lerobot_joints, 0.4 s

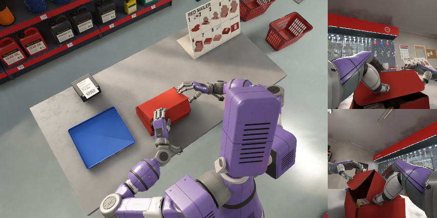R joints 77 62 -91 83 25 55 69, 484 -161 126, 10 90 -43, 53 32 79, 71, tips 18 7 125, 21 93 125, 4 93 125, -12 94 122. L joints 65 50 -85 131 133 48 -53, 437 -10 162, 51 -70 -50, -71 -1 -71, 46, tips 15 -16 124, 21 -77 126, 4 -78 126, -12 -79 122. Torso joints 481. Base. Camera 89 331 1235, 32 -29 -90, -58 -81 6
{"right_j1.pos": 76.7, "right_j2.pos": 61.5, "right_j3.pos": -91.1, "right_j4.pos": 83.4, "right_j5.pos": 24.6, "right_j6.pos": 55.0, "right_j7.pos": 69.1, "right_grip.pos": 74, "right_thumb_x.pos": 18.4, "right_thumb_y.pos": 7.4, "right_thumb_z.pos": 125.2, "right_index_x.pos": 20.9, "right_index_y.pos": 93.3, "right_index_z.pos": 125.2, "right_middle_x.pos": 4.0, "right_middle_y.pos": 93.3, "right_middle_z.pos": 125.0, "right_ring_x.pos": -12.3, "right_ring_y.pos": 93.9, "right_ring_z.pos": 121.6, "left_j1.pos": 64.7, "left_j2.pos": 50.3, "left_j3.pos": -85.1, "left_j4.pos": 131.1, "left_j5.pos": 133.4, "left_j6.pos": 47.8, "left_j7.pos": -53.3, "left_grip.pos": 48, "left_thumb_x.pos": 14.7, "left_thumb_y.pos": -16.3, "left_thumb_z.pos": 124.4, "left_index_x.pos": 20.8, "left_index_y.pos": -77.4, "left_index_z.pos": 125.6, "left_middle_x.pos": 4.0, "left_middle_y.pos": -77.7, "left_middle_z.pos": 125.5, "left_ring_x.pos": -12.3, "left_ring_y.pos": -78.7, "left_ring_z.pos": 121.7, "t1.pos": 480.7, "forward.pos": 0.0, "left.pos": 0.0, "turn_left.pos": 0.0}

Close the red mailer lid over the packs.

{"right_j1.pos": 76.0, "right_j2.pos": 60.7, "right_j3.pos": -91.0, "right_j4.pos": 82.6, "right_j5.pos": 24.8, "right_j6.pos": 55.2, "right_j7.pos": 68.1, "right_grip.pos": 96, "right_thumb_x.pos": 6.9, "right_thumb_y.pos": -13.7, "right_thumb_z.pos": 121.0, "right_index_x.pos": 20.9, "right_index_y.pos": 93.5, "right_index_z.pos": 125.2, "right_middle_x.pos": 4.1, "right_middle_y.pos": 93.5, "right_middle_z.pos": 125.0, "right_ring_x.pos": -12.2, "right_ring_y.pos": 94.1, "right_ring_z.pos": 121.6, "left_j1.pos": 64.9, "left_j2.pos": 50.3, "left_j3.pos": -84.8, "left_j4.pos": 129.5, "left_j5.pos": 132.2, "left_j6.pos": 45.3, "left_j7.pos": -51.5, "left_grip.pos": 48, "left_thumb_x.pos": 13.6, "left_thumb_y.pos": -17.0, "left_thumb_z.pos": 124.3, "left_index_x.pos": 20.8, "left_index_y.pos": -77.4, "left_index_z.pos": 125.7, "left_middle_x.pos": 4.0, "left_middle_y.pos": -78.0, "left_middle_z.pos": 125.0, "left_ring_x.pos": -12.3, "left_ring_y.pos": -77.5, "left_ring_z.pos": 121.7, "t1.pos": 480.2, "forward.pos": -0.2, "left.pos": -0.2, "turn_left.pos": 0.0}
